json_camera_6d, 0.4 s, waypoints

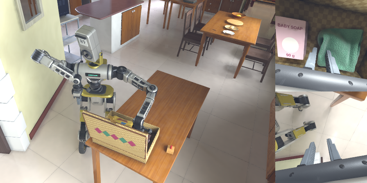R -455 78 1650, -8 80 60, -1 60 -80, 32. L 4 377 1593, -2 82 57, -45 50 -74, 23. Base. Camera 1287, 8 -80 -60
{"right": {"position": [-0.455, 0.078, 1.650], "rotation": [0.997, 0.068, 0.041, -0.008, 0.599, -0.800], "gripper": 0.032}, "left": {"position": [0.004, 0.377, 1.593], "rotation": [0.894, 0.274, -0.356, -0.448, 0.505, -0.738], "gripper": 0.023}, "base": [0.000, 0.000, 0.000]}

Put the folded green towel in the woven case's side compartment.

{"right": {"position": [-0.455, 0.078, 1.650], "rotation": [0.997, 0.068, 0.041, -0.008, 0.599, -0.800], "gripper": 0.032}, "left": {"position": [0.004, 0.377, 1.593], "rotation": [0.894, 0.274, -0.356, -0.448, 0.505, -0.737], "gripper": 0.017}, "base": [0.000, 0.000, 0.000]}
